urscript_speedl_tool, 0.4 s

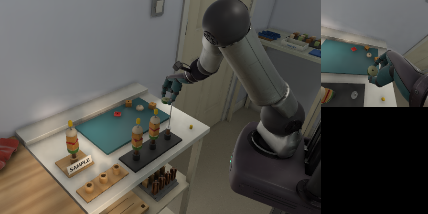R 76 564 923, -28 95 -14, -47 -1 88, 20, tips 14 23 124, 15 70 126, 6 45 65, -10 42 58, -22 41 52. Camera 710, 5 55 83, 100 -9 0

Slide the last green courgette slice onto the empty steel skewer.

speedl(in_tool([0.035, -0.112, -0.095, -0.03, -0.01, 0.11]), a=5)
rq_move(243)
set_thumb([0.002, 0.010, -0.002])
set_index([0.002, -0.008, -0.003])
set_middle([0.000, 0.000, -0.003])
set_ring([0.000, 0.002, -0.002])
set_little([0.000, 0.000, 0.000])
